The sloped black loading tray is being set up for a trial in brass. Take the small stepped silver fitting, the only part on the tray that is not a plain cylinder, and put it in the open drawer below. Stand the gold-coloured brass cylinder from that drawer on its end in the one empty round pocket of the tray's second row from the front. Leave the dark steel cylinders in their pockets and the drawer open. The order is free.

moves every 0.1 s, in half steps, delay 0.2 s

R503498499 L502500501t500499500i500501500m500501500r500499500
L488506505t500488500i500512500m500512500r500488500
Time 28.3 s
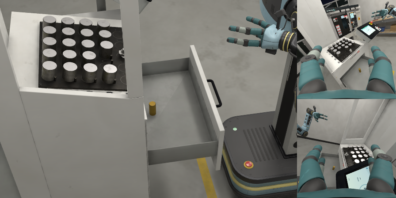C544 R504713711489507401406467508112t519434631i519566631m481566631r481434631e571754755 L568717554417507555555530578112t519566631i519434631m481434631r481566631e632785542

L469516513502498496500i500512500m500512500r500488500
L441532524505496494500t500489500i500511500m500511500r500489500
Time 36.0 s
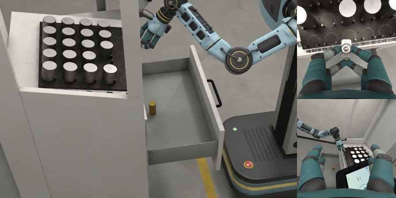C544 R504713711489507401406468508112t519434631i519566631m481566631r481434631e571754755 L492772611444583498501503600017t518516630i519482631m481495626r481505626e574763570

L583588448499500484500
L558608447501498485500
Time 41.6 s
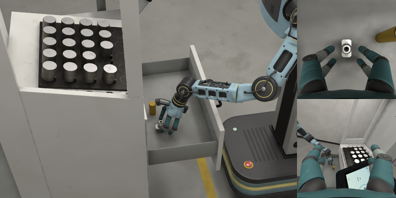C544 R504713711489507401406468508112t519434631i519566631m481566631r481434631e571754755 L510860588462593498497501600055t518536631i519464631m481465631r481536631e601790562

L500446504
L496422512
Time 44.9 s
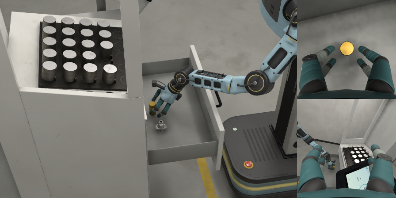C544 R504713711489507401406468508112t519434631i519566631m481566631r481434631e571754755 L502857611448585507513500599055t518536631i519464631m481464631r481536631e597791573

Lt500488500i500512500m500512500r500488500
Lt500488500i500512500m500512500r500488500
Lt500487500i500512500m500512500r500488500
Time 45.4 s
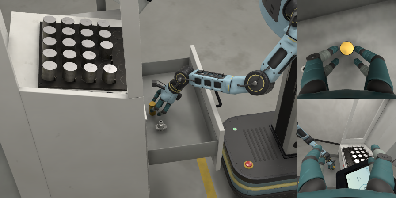C544 R504713711489507401406468508112t519434631i519566631m481566631r481434631e571754755 L502857611448585507513500599034t518524632i519474631m481475631r481526631e597791573

Lt500501499i500500499m500505500r500494500
Lt500491497i500510496m500508497r500492497
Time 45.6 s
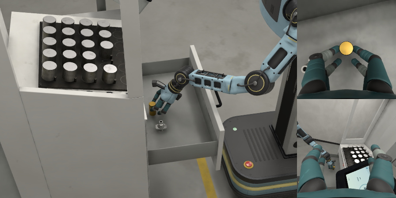C544 R504713711489507401406468508112t519434631i519566631m481566631r481434631e571754755 L502857611448585507513500599026t518520632i519478631m481479631r481521631e597791573

Lt500478491i500526488m500524488r500476488
Lt500469485i500540477m500536477r500464477
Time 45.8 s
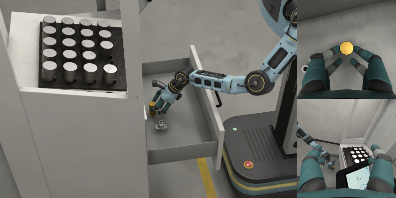C544 R504713711489507401406468508112t519434631i519566631m481566631r481434631e571754755 L502857611448585507513500599027t518522632i519478632m481483631r481517631e597791573

Lt500467482i500545471m500533476r500467475
Lt500469483m500527480r500472479
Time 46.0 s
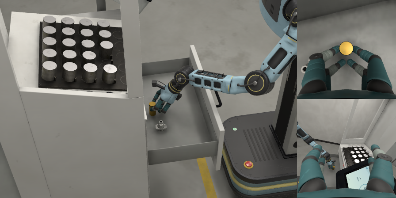C544 R504713711489507401406468508112t519434631i519566631m481566631r481434631e571754755 L502857611448585507513500599024t518519631i519479631m481494626r481506627e597791573

Li500544472r500473480
Lt500470484m500526481
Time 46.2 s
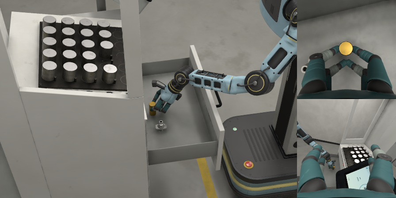C544 R504713711489507401406468508112t519434631i519566631m481566631r481434631e571754755 L502857611448585507513500599023t518518631i519479631m481495626r481505626e597791573

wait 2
L505474498t501469484i500545471m500527480r500472479
L507446499e498490477
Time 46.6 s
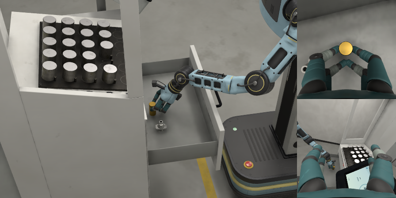C544 R504713711489507401406468508112t519434631i519566631m481566631r481434631e571754755 L502857611448585507513500599023t518518631i519479631m481495626r481505626e597791573

L509410500
L512384499
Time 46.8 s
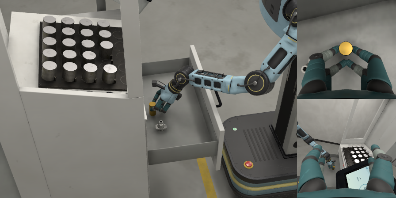C544 R504713711489507401406468508112t519434631i519566631m481566631r481434631e571754755 L502857611448585507513500599023t518518631i519479631m481495626r481505626e597791572

L513366500
L514358498e488476467
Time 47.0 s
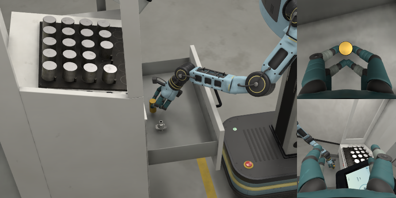C544 R504713711489507401406468508112t519434631i519566631m481566631r481434631e571754755 L502850611448585507513500599022t519518631i519479631m481495626r481505626e597790569

L513356497e481472470
L509358496499498502500e476470477
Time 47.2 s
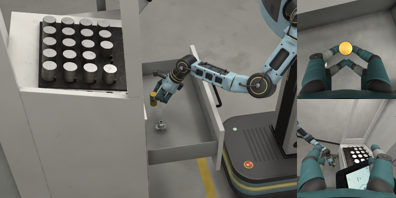C544 R504713711489507401406468508112t519434631i519566631m481566631r481434631e571754755 L503840611448585507513500599022t519518631i519479631m481495626r481505626e598789566

L507358495500498504500e473468482
L507356495500498504500
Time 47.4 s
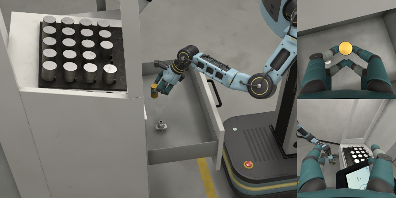C544 R504713711489507401406468508112t519434631i519566631m481566631r481434631e571754755 L504828611447585507513500599022t519518631i519479631m481495626r481505626e597787563

L506356492499498506500
L505356491499496506500
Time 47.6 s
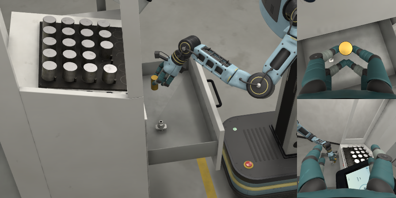C544 R504713711489507401406468508112t519434631i519566631m481566631r481434631e571754755 L505816610447584506512500599022t519518631i519479631m481495626r481505626e595785561

L501356489499496506500
L497356487498496508500e455450500
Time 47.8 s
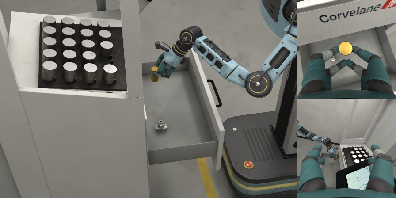C544 R504713711489507401406468508112t519434631i519566631m481566631r481434631e571754755 L505807610446584506512500599022t519518631i519479631m481495626r481505626e592782560

L490358484498496508500e454444502
L483360480499494511500e453440505
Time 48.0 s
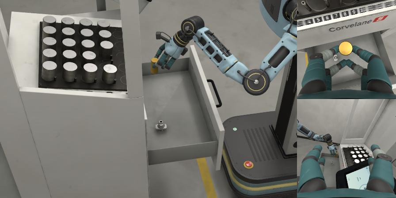C544 R504713711489507401406468508112t519434631i519566631m481566631r481434631e571754755 L505792609444583505510501599022t519518631i519479631m481495626r481505626e589779560

L467368477500492513500e452438511
L447378471500490513500e454436515
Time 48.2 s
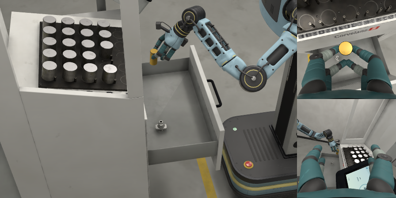C544 R504713711489507401406468508112t519434631i519566631m481566631r481434631e571754755 L504781608442581504509502600022t519518631i519479631m481495626r481505626e585774560

L421404466500490513500i501545470e458438521
L400432463500490513500e462444526
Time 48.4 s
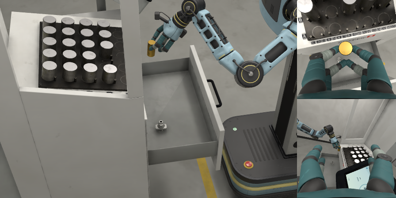C544 R504713711489507401406468508112t519434631i519566631m481566631r481434631e571754755 L502769606439579503507502600022t519518631i519479631m481495626r481505626e581769561

L385472462502490514500e470456528
L380502462502490514500
